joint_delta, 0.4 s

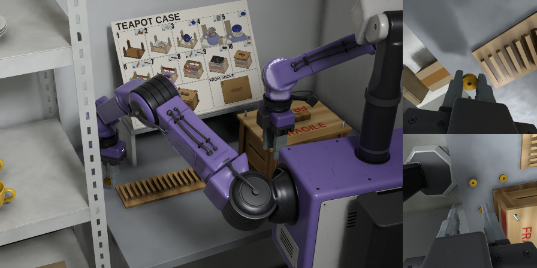R joints 155 -7 51 101 2 -69 -20, 371 68 219, 0 0 -100, 99 14 0, 40. L joints 123 26 -2 68 1 -62 -34, 578 454 57, 0 0 -100, -60 -80 0, 24. Torso joints 729. Base. Camera -871 628 1133, 80 -24 -54, -28 -96 1

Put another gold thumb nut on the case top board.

R470493496505464532454500 L498500501497501499500476 B500500500
